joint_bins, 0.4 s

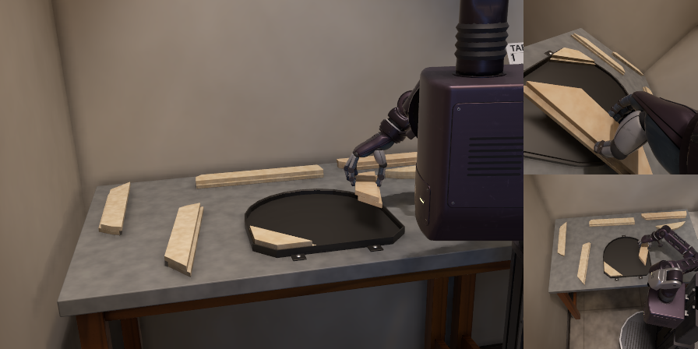R joints -58 29 77 122 89 -73 -26, 167 -465 78, 5 7 -100, 100 -4 5, 43, tips 13 12 105, 17 68 105, 4 68 105, -11 68 102, -23 63 92. Torso joints 654. Base. Camera 253 804 527, 12 -94 -32, -99 -11 -5

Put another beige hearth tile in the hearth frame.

138 147 110 132 141 124 107 90 128 128 128 128 128 128 128 128 128 128 128 128 128 128 128 128 128 128 128
